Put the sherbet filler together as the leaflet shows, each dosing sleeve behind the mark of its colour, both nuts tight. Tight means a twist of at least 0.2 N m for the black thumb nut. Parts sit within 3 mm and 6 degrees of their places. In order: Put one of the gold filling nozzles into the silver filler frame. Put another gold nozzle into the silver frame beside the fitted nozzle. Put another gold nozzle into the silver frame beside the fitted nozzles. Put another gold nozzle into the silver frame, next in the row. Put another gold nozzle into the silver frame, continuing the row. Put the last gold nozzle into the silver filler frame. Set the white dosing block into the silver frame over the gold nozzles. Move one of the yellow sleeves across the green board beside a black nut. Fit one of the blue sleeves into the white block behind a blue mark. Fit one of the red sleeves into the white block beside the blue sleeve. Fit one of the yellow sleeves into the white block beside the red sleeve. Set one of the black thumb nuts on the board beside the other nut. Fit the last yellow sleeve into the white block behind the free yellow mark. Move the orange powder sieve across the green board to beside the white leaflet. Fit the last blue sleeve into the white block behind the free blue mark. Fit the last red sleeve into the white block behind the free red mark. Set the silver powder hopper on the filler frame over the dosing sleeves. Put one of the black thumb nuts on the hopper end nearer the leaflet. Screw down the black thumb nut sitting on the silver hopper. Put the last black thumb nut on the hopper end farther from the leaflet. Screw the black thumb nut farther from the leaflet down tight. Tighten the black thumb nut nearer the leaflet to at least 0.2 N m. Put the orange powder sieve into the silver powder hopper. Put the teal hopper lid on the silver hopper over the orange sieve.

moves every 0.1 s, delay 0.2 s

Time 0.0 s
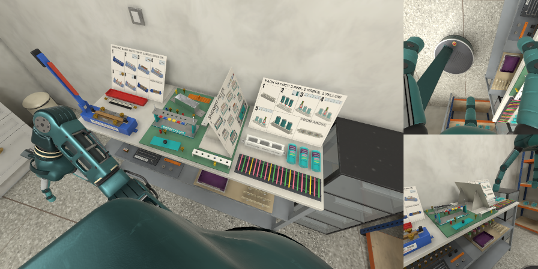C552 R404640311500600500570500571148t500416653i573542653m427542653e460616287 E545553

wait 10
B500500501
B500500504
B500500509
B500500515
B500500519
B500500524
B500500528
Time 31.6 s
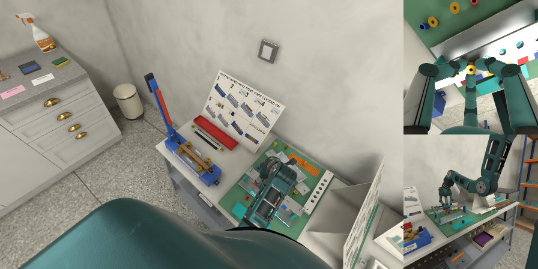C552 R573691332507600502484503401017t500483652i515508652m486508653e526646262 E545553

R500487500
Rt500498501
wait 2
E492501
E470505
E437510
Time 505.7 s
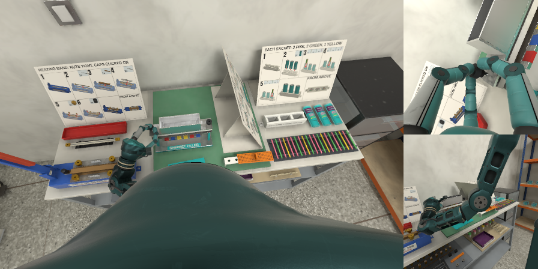C561 R449663347536514592495599488012t500498651i518510652m483510651e478642263 E493562

Rt499502499i488498495m511496495
Rt499502499i488498495m511496495
Rt499502499i488498495m511496495
Rt499502499i488498495m512496495
Rt499502499i488498495m512496495
Rt499502499i488498495m512496495
Rt499502499i488498495m512496495
Rt499502499i488498495m512496495
Rt499502499i488498495m512496494
Rt499502499i488498495m512496494
Rt499502499i488498495m512496494
Rt499502499i488498495m512496495
Rt499502499i488498495m512496495
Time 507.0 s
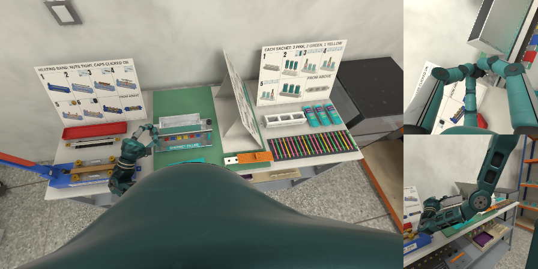C561 R449663347536514592495599488012t500498651i518510652m483510651e478642263 E493562

Rt499502499i488498495m512496495
Rt499502499i488498495m512496495
Rt499502499i488499495m512496494
Rt499502499i488499495m512496494
Rt499502499i488499495m512496494
Rt499502499i488498496m512496495
R501499500t499502499i488498496m512496495
R502499500t499502499i488498496m512496495
Rt499502499i487498495m512496494
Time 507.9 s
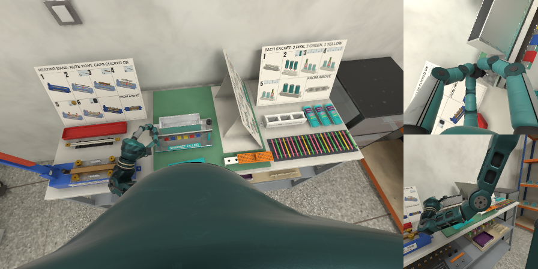C561 R449663347536514592495599488012t500498651i518510652m483510651e478642263 E493562

Rt499502499i487498495m512496494
Rt499502499i487498495m512496494
Rt499502499i487498495m511496495
Rt499502499i487498495m511496495
Rt499502499i487498495m511496495
R501501500t499502499i487498495m512496495
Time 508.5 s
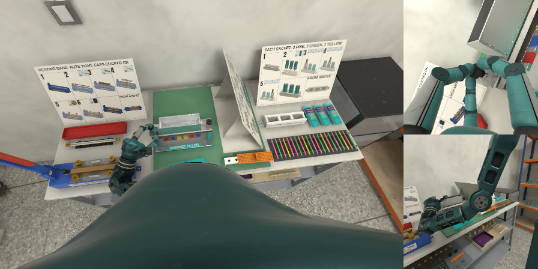C561 R449663347536514592495599488012t500498651i518510652m483510651e479643262 E493562

R501502500t499502499i487498495m512496495
R500503500t499502499i487498495m512496495
R500503500t499502499i487498495m512496495
R500503500t499502499i487498495m512496495
R501503500t499502499i487498495m512496495
Rt499502499i488498495m512496495
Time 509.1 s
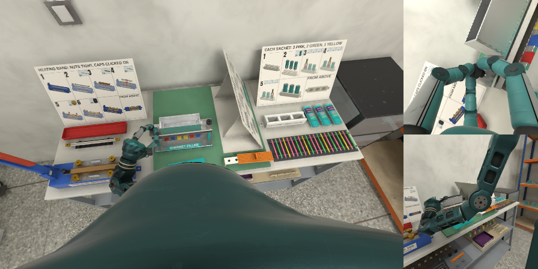C561 R449664347536513592495599488012t500498651i518510652m483510651e478642263 E493562

Rt499502499i488498495m512496495
Rt499502499i488498495m512496495
Rt499502499i488498495m512496495
Rt499502499i488498496m512496495
Rt499502499i488498496m512496495
Rt499502499i488499496m512496495
Rt499502499i488498495m512496495
Rt499502499i488498495m512496495
Rt499502499i488498495m512496495
Rt499502499i488499495m512496495
Rt499502499i488499495m512496495
Rt499502499i488499496m512496495
Rt499502499i488499496m512496495
Rt499502499i488499496m512496495
Rt499501499i493499497m507498497
R501500500t500501500i499500500m501500500
Rt500499500i501500500m499500500
R501499500t500498500i501501500m499501500
Rt500497500i502501500m499501500
R500498500t500497500i502501500m498501500
Rt500489501i506504500m493504500
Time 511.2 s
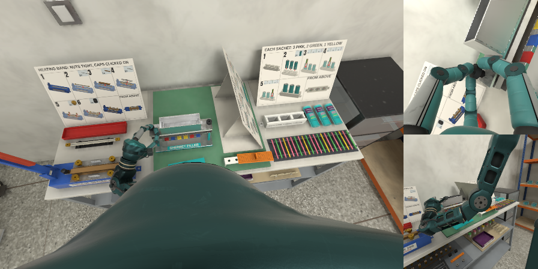C561 R449664347536514592495599488015t500496651i519511652m481511652e478643263 E493562

R499498499t500481501i508505500m489506500
R499498497t500482501i506504500m492505500
R497496492i502501501m497502501
R495494488i499499500m502499500
R494493486i497498500m504498500
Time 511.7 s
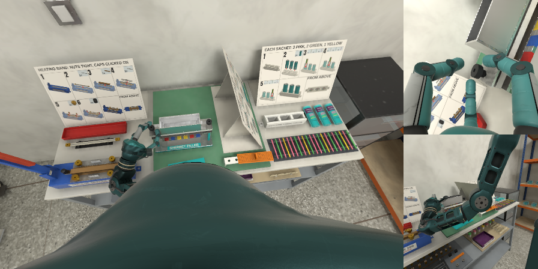C561 R449663346536514592495599487041t500477652i526515652m471517652e479643262 E493562

R495493487i496498500m504498500
Rm504498500
Rm503498500
hold
hold
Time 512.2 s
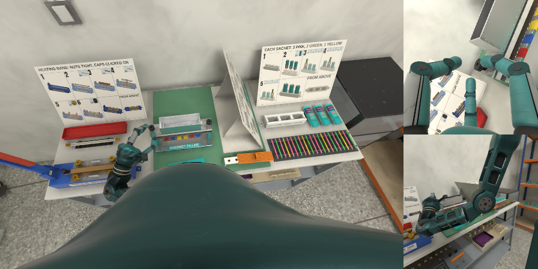C561 R447660341536514592495599487036t500475652i523513653m476514652e480643260 E493562

R500499501495500501500
R500497502488500502500
R501495504481499503500
R501493505477499503500
R501493506475498504500
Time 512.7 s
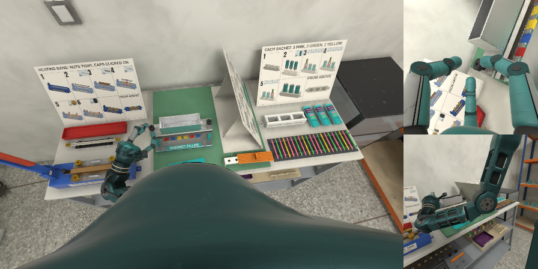C561 R447660342535524590493597477035t500475652i522513653m477513652e482644259 E493562

R501493507474498504500
R501493507474498504500
R501492507474498504500
R502494507474497504500
R502494507474497504500
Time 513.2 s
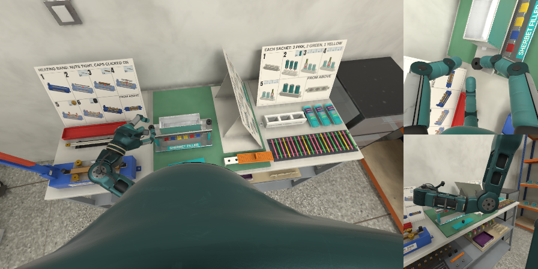C561 R447658344530564571488576436035t500475652i522513653m477513652e485645259 E493562

R502494507474497504500
R502495508474497505500
R503497508474497505500
R503499507475497504500
R503502506479497503500
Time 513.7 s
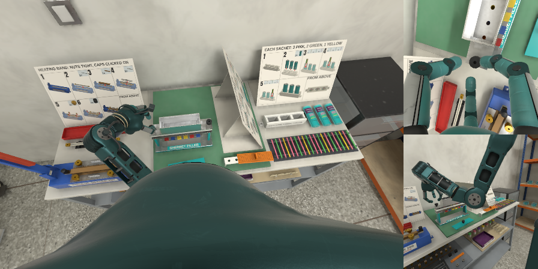C561 R448656347521591536488539409035t500475652i522513653m477513652e478641269 E493562

R502507505484497503500
R502513503490498502500
R501516501495499501500
R500511500498500501500
hold
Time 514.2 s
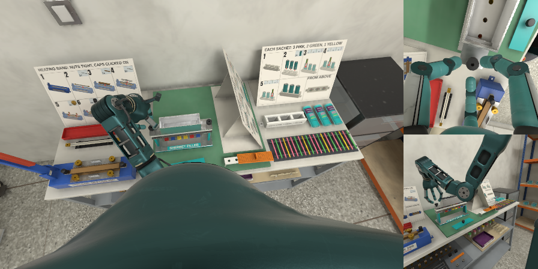C561 R449660349516598508492510401035t500475652i522513653m477513652e475636281 E493562

hold
R500504499
R500508498
R500510498
R500508499
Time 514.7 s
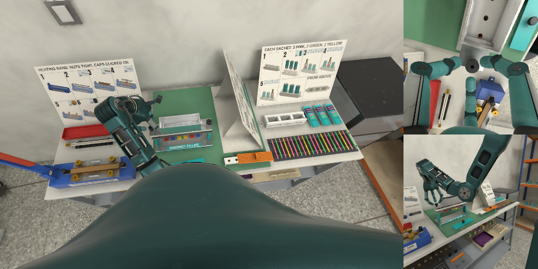C561 R449663349516599507491509401035t500475652i522513653m477513652e476636281 E493562

R500506499
hold
hold
Rt500502500i497498500m502499500
Rt500504500i495497500m506496500
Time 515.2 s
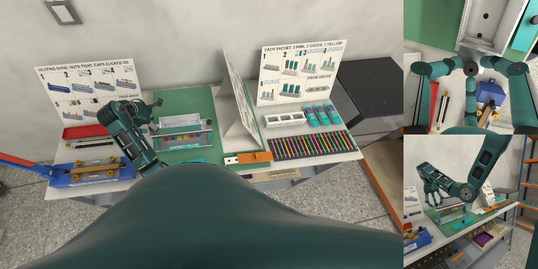C561 R449666348516599507491509401035t500475652i522513653m477513652e477637280 E493562

Rm508495501
Rt500504500i495497499m504498500
Rt500504500i496498500m504498500
Rt500504501i499500500
Rt500503498i494497497m506496497
Rt500510495i485491492m515491492
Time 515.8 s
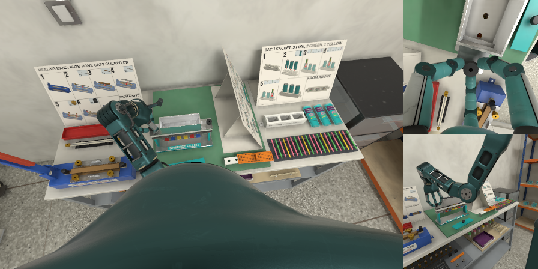C561 R449666348516599507491509401023t500480652i518510653m484509653e477637280 E493562

R500500500t500513492i480488488m519489488
Rt500512494i482490490m517491490
Rt500512494
Rt500513494i482490489m517490490
hold
hold
Ri482489489
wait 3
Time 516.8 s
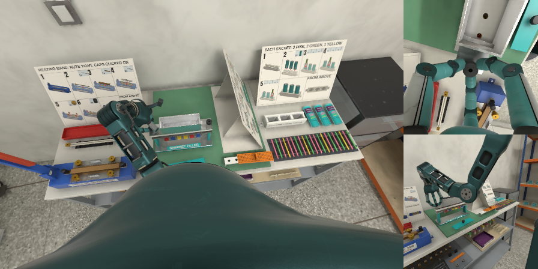C561 R449666348516599507491509401019t500481651i516509652m486508652e477637280 E493562

hold
hold
R500500501500516500500
R500501502500533500500
R500501503500542500500
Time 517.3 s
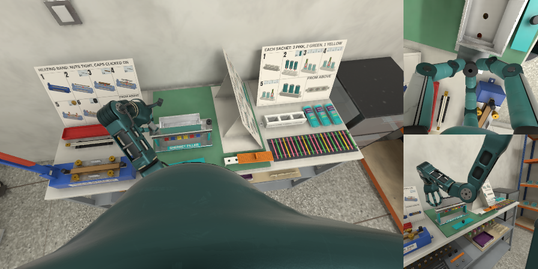C561 R449666348516599507490509401018t500481651i516509652m486508652e477637280 E493562

R501501502500539499500t500511495i485491492m515491492
R501499502500526499500t500504499i495497498m505497498
R501499501500508500500t500499500i501500500m499500500
R501499500500485500500t500499500m499501500
R501499499500467500500t500498499i501500499m498501499
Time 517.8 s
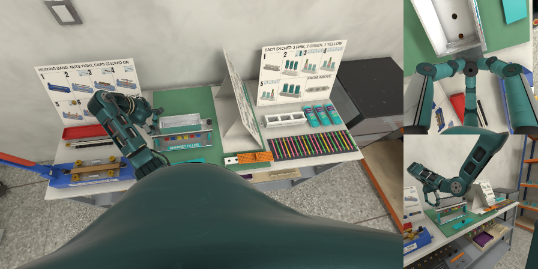C561 R449666349517598498438509422019t500481652i516509652m486508652e469630288 E493562

R501499499500459500500t500497499i501501499
R501499499500460500500t500501501i500500501m499500500
R501500499500475500500i501501501m499501501
R500501499500493500500m499501501
R500501501500515500500t500499500i499499499m501500500
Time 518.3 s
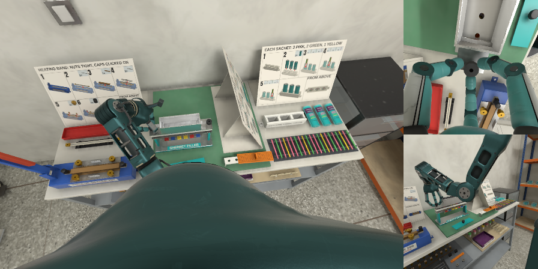C561 R449665349516598507488509401025t500479652i518511652m482510652e475636281 E493562

R500501501500532500500t500510495i485492493m514492493
R499500502500540500500t500516492i479488488m521488488
R500500501500539500500i480488488m521488488
R500499501500526500500t500509496i487492493m514492493
R500499500500509500500t500499499i498499498m502499498
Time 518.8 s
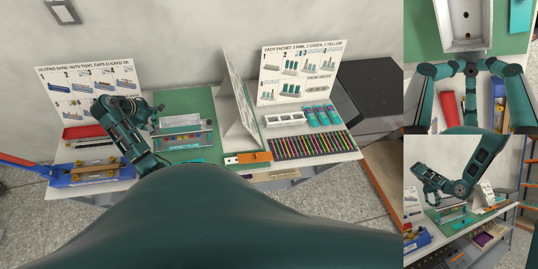C561 R450666348517598500450508414019t500483651i515509651m485509651e472633285 E493562

R500499500500486500500t500492501i506504501m494503501
R500499499500467500500t500492501i507504501m493504501
R500499499500458500500t500492501i507504501m493504501
R501499499500460500500t500502501i499500501m501500501
R501500499501475500500
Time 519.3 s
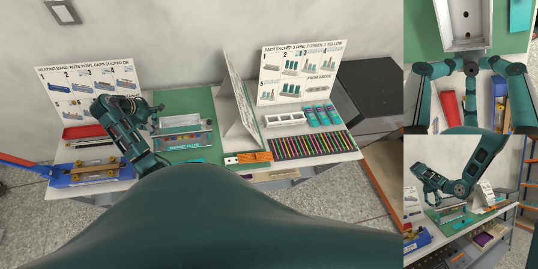C561 R449665348517599502463508408031t500476652i520512652m480512652e472633285 E493562

R500501500501493500500
R499501500500515500500t500506500i495497500m505497500
R500501501500532500500t500501499i499499499m502499499
R499500501500541500500t500508496i490494495m511494495
R500500502500540500500t500512495i485491492m515491492
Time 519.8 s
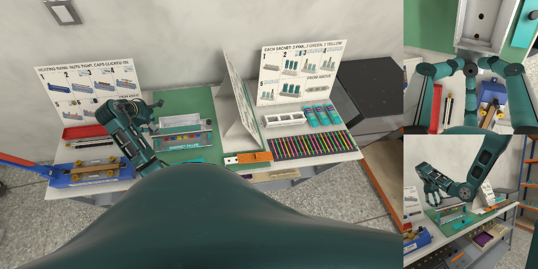C561 R449666348517598505477509403024t500480653i518510653m482510653e475636281 E493562

R500499502500526500500t500508497i490494495m510494495
R501498501500508500500t500499500i500500499m500500499
R501498500500485500500t500493501i506503501m494504501
R500498499500467500500t500492501i507504501m493504501
R500499499500458500500t500493501i507504501m493504501
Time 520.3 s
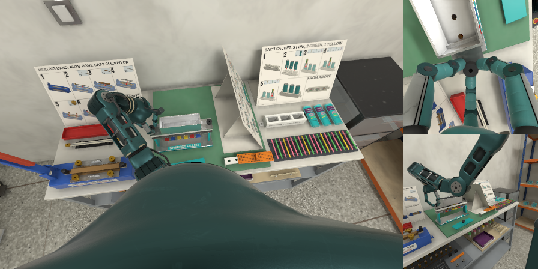C561 R449666348517599497439508421021t500481652i516509651m483510652e469630288 E493562

R501500499500460500500t500503500i499499500m502499500
R501500499501475500500t500506500i496498500
R500500500500493500500
R499501501500515500500t500505500i496498500m504497500
R499502502500532500500i496498500m504498500
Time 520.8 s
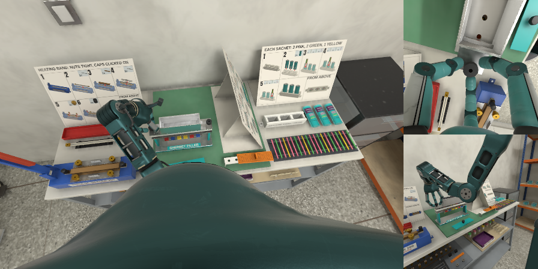C561 R449665348516598508491509401027t500479653i520511652m481511652e476637280 E493562

R499501502500540500500t500505498i495497498m505497498
R500500501500540500500t500508496i491495495m509495495
R500499501500526500500t500504497i494497496m505497496
R500499500500508500500t500497499i501500499m498501499
R500498499500485500500t500492501i505503501m494503501
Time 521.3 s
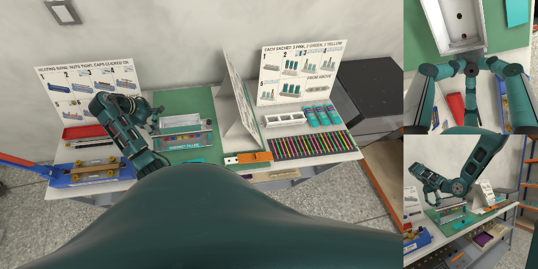C561 R450666349517599498440509420020t500483652i517510652m484509652e470631287 E493562

R500498499500468500500t500492501i505503501m494504501
R500499499500459500500t500494501i505503501
R500500499500460500500t500503500i498499500m502499500
R501500499501474500500t500505500i496497500m504498500
R501501500501493500500t500505500
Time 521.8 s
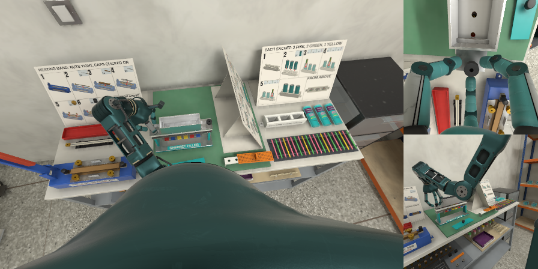C561 R449665349517598504476508403034t500474653i522513653m478513652e473635283 E493562

R500501500500515500500t500505500i495497500m504498500
R499501500499532500500t500504500i496498500m504498500
R499501501500541500500t500506497i492495496m508496496
R500501502500540500500t500507496i491495495m509495495
R500500501500526500500t500502499i497498499m502499499
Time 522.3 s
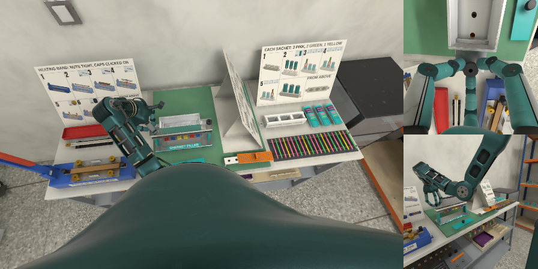C561 R449666349517599502463508407022t500481653i516510653m483510653e474635283 E493562

R500499500500508500500t500498501i501501501m497502501
R500498499500485500500t500497501i502501500m496502501
R500499498500468500500t500497501i502501500m496502501
R500499498500459500500t500497500i503502499m496502500
R501500499500459500500t500504500i497498500m502499500
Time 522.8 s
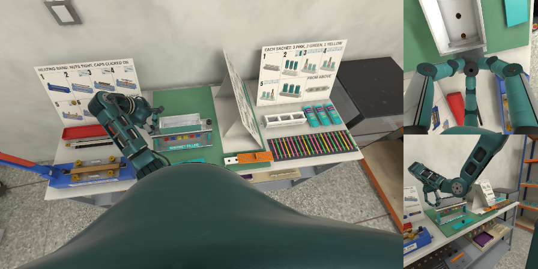C561 R449666348517599498444508418024t500480653i517510653m482510652e470631287 E493562

R501500500501474500500m504497500
R501500501501493500500
R500501501500516500500t500502499i499499500m502499500
R500502501499532500500t500505497i495497497m504498497
R499501501500540500500t500508496i491495495m508495495
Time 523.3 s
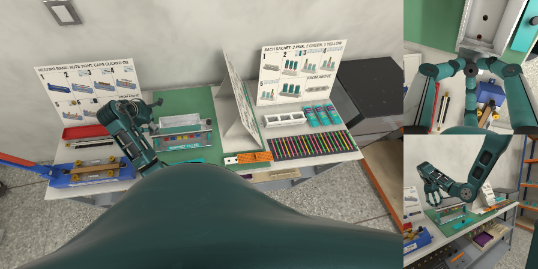C561 R449665349516598507489509401022t500482653i516509653m482510653e476637280 E493562

R499500501500539500500t500506497i492495495m507496496
R499500501501526500500t500508496i489494494m510494495
R499499501500511500500t500513494i484491491m515492492
Rt500516492i480489488m519489489
R499499501500500500500i479488487m520489488
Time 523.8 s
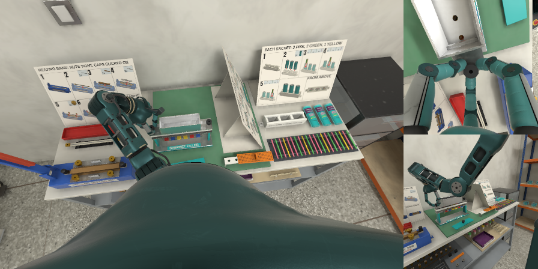C561 R450666348517598497438509422019t500483652i515509652m483510651e469631288 E493562

Rt500516492
Ri480489488
Rt500515493m519489489
hold
Rt500514493i482490489m518490490
Rt500507497i491495496m509495496
R498499500500500500500t500500499i500500501m501500500
R498499500500490500500t500499500i501500500m499500500
R498499499500473500500t500499500i501501500m499501500
R499499499500461500500t500499500i501501499m498501500
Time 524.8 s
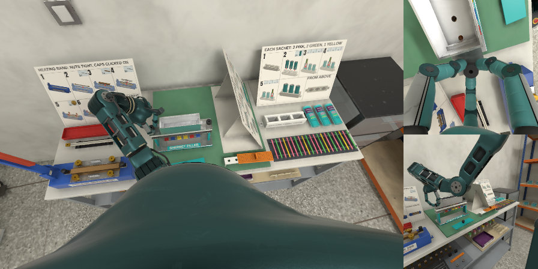C561 R450666349517598497437509423019t500484652i515509652m483510652e469630288 E493562

R501499498500457500500i499500500m499501501
R502500498500468500500m501500501
Rt500510496i488493494m511494495
R500501501500507501500t500519491i478487486m522487487
R499501501500526501500t500524487i472484480m527484481
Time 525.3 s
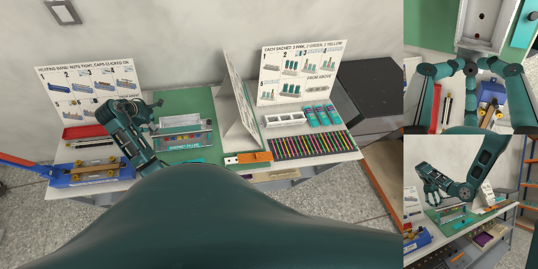C561 R450665348517598506489508401024t500480653i517510653m482511652e476637280 E493562

R498500501500538500500t500522488i475486483m525486483
R499500502500542499500t500520489i478487485m522487486
R499500502500532499500t500510495i489494494m511494494
R500499501500517500500t500499500i500500501m500500501
R500499501500495500500i501500500m499501500
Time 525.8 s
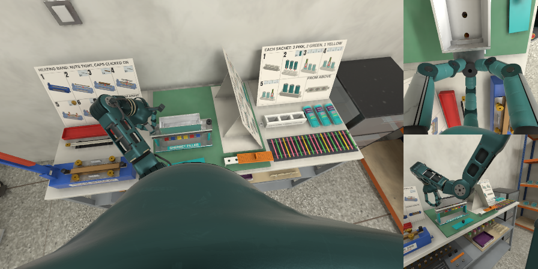C561 R449666348517599500456508411017t500482652i514508651m485509651e471632286 E493562

R500499500500474500500t500499500i501501500m498501500
R500499499500461500500t500498500i501501499m498501499
R501499499501458500500t500499500i501500500m498501501
R501500500501468500500m502499501
Ri501501501m502499501
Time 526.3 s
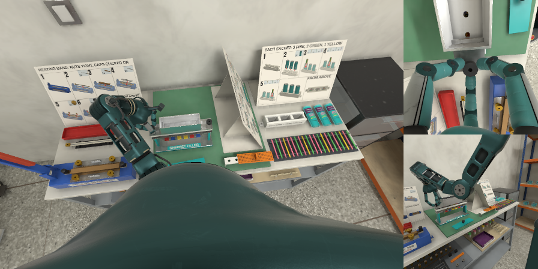C561 R449665348517598502464508407023t500479652i517510652m483510651e473634284 E493562

R500501501500507501500m503498500
R500502501499527500500t500507497i492495496m507496496
R499501501499538500500t500517491i479488487m520488487
R499500501500541500500t500524487i471483479m528484479
R499499501501532500500t500510496i487492493m513492493
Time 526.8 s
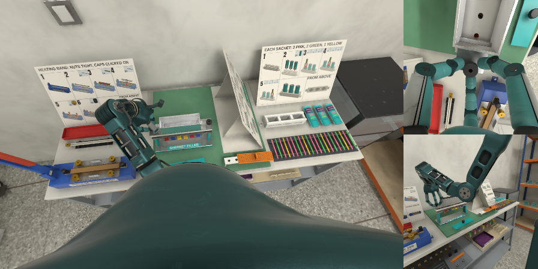C561 R449666348516599504475508403023t500480652i517510652m484509652e474636282 E493562

R499499501501516500500t500498501i502501501m498501501
R499498500500494500500t500496501i503502501
R499498499500474500500t500496501i504502501m497502501
R500499499500461500500t500496500i503502500m497502500
R501500499500458500500t500499501i501500501m499501501
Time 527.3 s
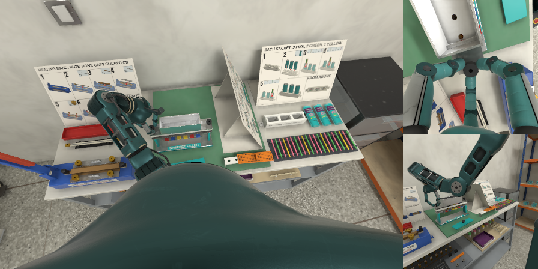C561 R449666348517599498441508420022t500480652i517510652m484509652e469631288 E493562

R502500499500468500500t500504501i497498501m503498501
R501501499t500504500m503498500
R500501500500507500500t500505500i496497500m504498500
R499502501500527500500t500507497i491495496m509495496
R499501502500538500500t500511495i487492492m514492493
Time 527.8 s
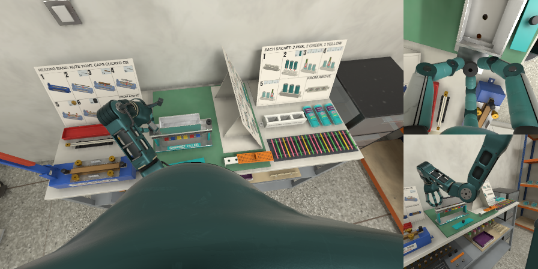C561 R449665348516599507492508401023t500480653i517510653m483510653e476637280 E493562

R500501502500541500500
R500500502500532499500t500505498i494497497m506497497
R500500501500517499500t500499501i501501501m499501501
R500499500500495500500t500498501i502501501m498501501
R500499500500474500500t500498500i502501500m497501500
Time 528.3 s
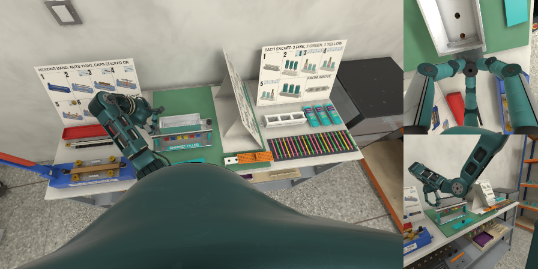C561 R449666348517599498440508420019t500482652i515509652m485509652e470631288 E493562

R501500499500461500500t500497500i502501500m497502500
R501500499500457500500t500500499i499499500m499500500
R501500499500468500500t500506498i493496497m506497498
R501500500501485500500t500515494i483490491m517490492
R500500501500507501500t500502500i498499500m501500500
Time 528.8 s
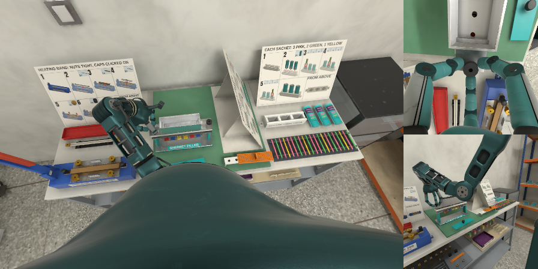C561 R449666348517598504479508403026t500478653i518510653m482511653e475636282 E493562

R500500501500526500500t500507497i490494495m510494495
R500500501500538500500t500514492i480489488m520489488
R500501501500542500500t500518490i476486484m524486484
R500500501500533500500t500508496i488493494m511494494
R500499500500516499500t500499501i501500501m498501501
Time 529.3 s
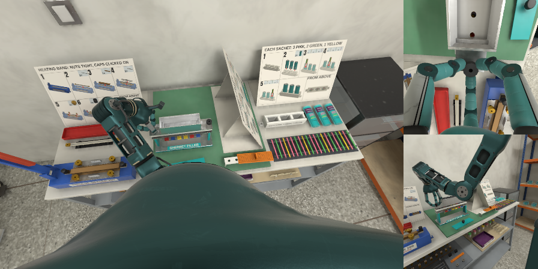C561 R449666348517599502462508408019t500482652i515509652m484509652e473634284 E493562

R500499499500494499500t500498501i502501501m497501501
R500499498500474500500t500497501i502501500m497502501
R500500498500461500500t500497500i502501499m497502500
R501499498500457500500t500499500i500500499m499500500
R501499499500468500500t500502499i498499499m501499499
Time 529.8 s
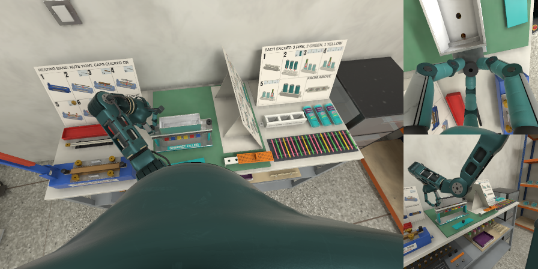C561 R449665348517598499450508414023t500480653i517510653m482510652e471632286 E493562

R500500500500485501500t500512495i486492493m514492493
R499501501500507501500t500522489i474485484m526485484
R499501501500526500500t500525486i471483479m529483480
R499501501500538500500t500526485i469482477m530483478
R499501501500542500500t500525486i470483478
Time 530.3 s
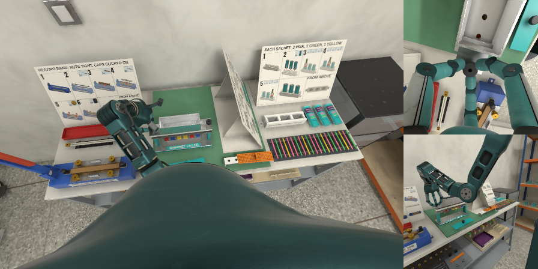C561 R449665348516599506487508401019t500482651i515508651m485509651e476637280 E493562

R499500501500533499500t500512494i485491491m515491492
R499500501500517499500t500499500i501500500m500500501
R499500500500495500500m499500500
R500500499500474500500t500498500i501501500m498501500
R500501499500461500500t500498500i501500500
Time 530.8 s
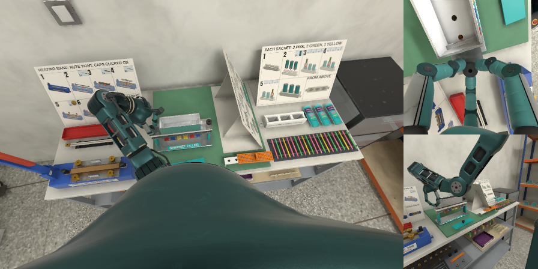C561 R449665348517599497438508422018t500482651i514508651m485509651e469630288 E493562

R501500499500458500500i502501501m497502501
R501500499501468500500t500511496i488493494m512493495
Rt500521490i475485484m525486485
R500501501500507500500t500528484i467481474m533481475
R499501502500527500500t500524487i472484479m527485481
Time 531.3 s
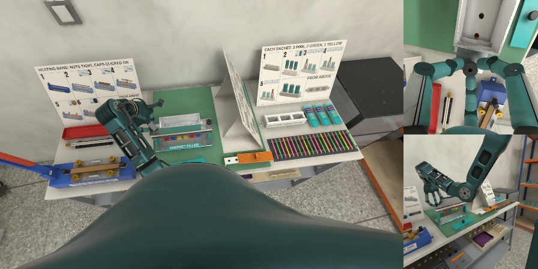C561 R449665348516598506489508401022t500480651i516509651m483510651e476637280 E493562

R499500502500538500500t500519490i477487485m522487486
R499500502500542500500t500522487i475485481m524486483
R500500502500533500500t500525485i472483478m527484480
R500500502500517499500t500526484i470482476m528483478
hold
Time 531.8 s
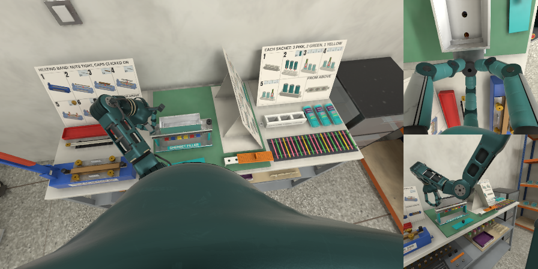C561 R449666348517599499449508414017t500481651i514508651m486508650e471632286 E493562

Ri470482476
Ri471483477m528484479
Rt500522487i474484481m524486483
Rt500511495i487492492m512493493
R501500502500501500500t500499500i499500500m501500500
R501500501500491500500i501500500m499500500
R501500500500474500500t500498500i501500500m499501500
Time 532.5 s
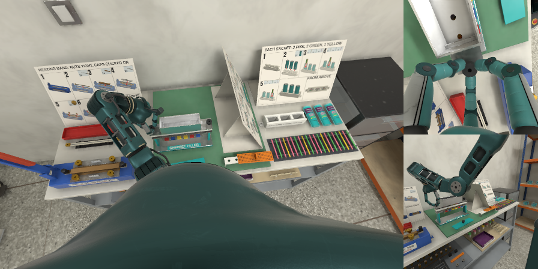C561 R449666348517598497438508422017t500482651i514508651m486508650e469630288 E493562

R501500500500462501500t500498500i501500500m499501500
R501500500500458501500t500497501i502501501m497502502
R501500500501468500500t500510496i487493493m511494495
R501500500501485500500t500521490i474485483m524486485
R500501500500507500500t500527484i467481474m532481475
